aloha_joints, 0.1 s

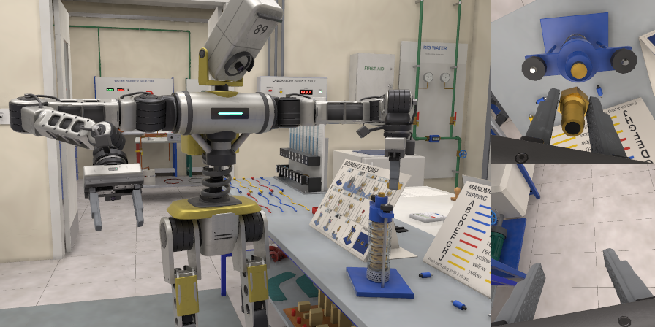R joints 76 90 -87 128 47 -48 -126, 454 -360 257, 72 1 -69, 1 -100 0, 65. L joints 91 67 -85 105 92 -96 82, 424 329 278, 1 0 -100, -70 72 -1, 31. Torso joints 479. Base. Camera 1283 -461 476, -91 40 -13, 40 92 1
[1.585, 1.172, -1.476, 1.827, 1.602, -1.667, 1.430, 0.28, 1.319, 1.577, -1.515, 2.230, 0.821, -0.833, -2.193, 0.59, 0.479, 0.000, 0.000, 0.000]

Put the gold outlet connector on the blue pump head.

[1.582, 1.178, -1.475, 1.854, 1.603, -1.665, 1.450, 0.15, 1.319, 1.578, -1.515, 2.230, 0.821, -0.833, -2.193, 0.59, 0.479, 0.000, 0.000, 0.000]
